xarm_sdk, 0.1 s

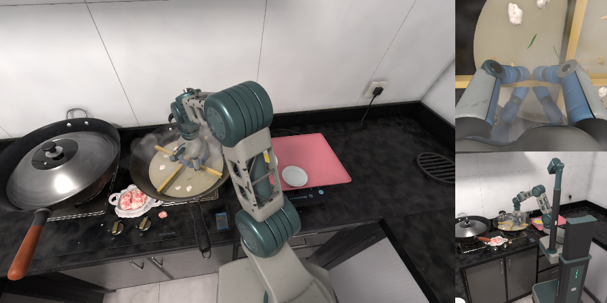R 507 306 124, 0 0 -100, 95 31 0, 16, tips 0 -17 156, 17 0 156, 0 18 157, -18 0 157. Base. Head 2 49. Camera 18 166 756, 66 2 -75, 3 -100 0
arm.set_servo_cartesian([507.2, 306.2, 123.8, 179.9, -0.1, 108.0])
arm.set_gripper_position(83)
arm.move_thumb(0.0, -16.9, 156.2)
arm.move_index(17.3, 0.0, 156.3)
arm.move_middle(0.0, 17.8, 156.6)
arm.move_ring(-17.9, 0.0, 156.9)
base.move(0.0, 0.0, 0.0)
head.move(1.7, 48.6)

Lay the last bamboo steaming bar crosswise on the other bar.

arm.set_servo_cartesian([509.2, 306.4, 119.7, 179.9, -0.1, 108.0])
arm.set_gripper_position(3)
arm.move_thumb(0.0, -3.4, 149.4)
arm.move_index(-2.7, -2.0, 144.4)
arm.move_middle(-2.0, -2.2, 145.6)
arm.move_ring(3.0, -2.0, 144.9)
head.move(1.8, 48.6)
